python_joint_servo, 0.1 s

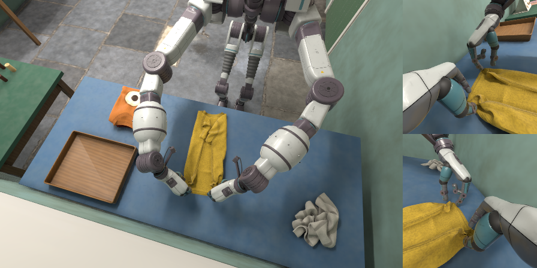R joints 113 23 -84 42 115 -61 -34, 982 -120 51, -20 17 -97, 67 74 0, 16, tips 21 32 153, 23 84 155, 8 54 93. L joints 120 22 -101 55 117 -44 -12, 967 26 49, -17 -20 -97, -78 62 1, 17, tips 21 -31 153, 23 -84 155, 8 -54 93. Torso joints 352. Base. Camera 1121 14 1053, -38 -12 -92, -25 97 -2
right.servo_j([1.975, 0.400, -1.467, 0.728, 2.014, -1.063, -0.598])
right.gripper.move(0.016)
right.move_thumb(0.021, 0.032, 0.153)
right.move_index(0.023, 0.084, 0.155)
right.move_middle(0.008, 0.054, 0.093)
left.servo_j([2.090, 0.392, -1.763, 0.966, 2.038, -0.773, -0.205])
left.gripper.move(0.017)
left.move_thumb(0.021, -0.031, 0.153)
left.move_index(0.023, -0.084, 0.155)
left.move_middle(0.008, -0.054, 0.093)
torso.move(0.352)
base.move(0.000, 0.000, 0.000)

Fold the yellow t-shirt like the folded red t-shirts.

right.servo_j([1.951, 0.387, -1.459, 0.708, 2.006, -1.051, -0.611])
right.move_thumb(0.021, 0.033, 0.153)
right.move_index(0.022, 0.084, 0.155)
right.move_middle(0.009, 0.054, 0.093)
left.servo_j([2.062, 0.382, -1.754, 0.947, 2.029, -0.759, -0.219])
left.gripper.move(0.018)
left.move_thumb(0.021, -0.032, 0.153)
left.move_index(0.022, -0.085, 0.155)
